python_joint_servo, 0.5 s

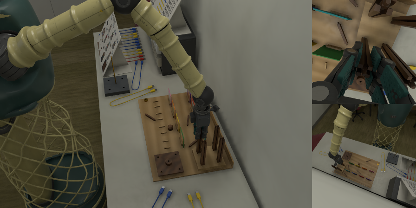R joints 119 9 -21 88 26 -34 -32, 773 -495 989, 0 0 -100, -13 -99 0, 17. Torso joints 837. Base. Camera 367 -1327 2068, 17 70 -70, 96 -29 -5
arm.servo_j([2.070, 0.159, -0.367, 1.533, 0.454, -0.597, -0.567])
arm.gripper.move(0.017)
torso.move(0.837)
base.move(0.000, 0.000, 0.000)

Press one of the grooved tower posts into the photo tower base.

arm.servo_j([2.101, 0.151, -0.376, 1.545, 0.445, -0.616, -0.560])
arm.gripper.move(0.000)
